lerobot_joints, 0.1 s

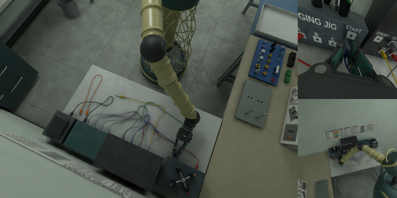R joints 91 21 34 69 33 68 137, 1000 -394 65, 66 -67 -34, -71 -71 0, 13. Torso joints 826. Base. Camera 983 -580 1175, -30 13 -95, 34 94 2
{"j1.pos": 90.6, "j2.pos": 21.5, "j3.pos": 34.3, "j4.pos": 68.9, "j5.pos": 33.3, "j6.pos": 67.9, "j7.pos": 136.9, "grip.pos": 11, "t1.pos": 826.3, "forward.pos": 0.0, "left.pos": 0.0, "turn_left.pos": 0.0}

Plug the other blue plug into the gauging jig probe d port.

{"j1.pos": 90.2, "j2.pos": 21.5, "j3.pos": 34.2, "j4.pos": 67.2, "j5.pos": 32.9, "j6.pos": 66.9, "j7.pos": 136.6, "grip.pos": 7, "t1.pos": 826.4, "forward.pos": 0.1, "left.pos": 0.0, "turn_left.pos": 0.0}
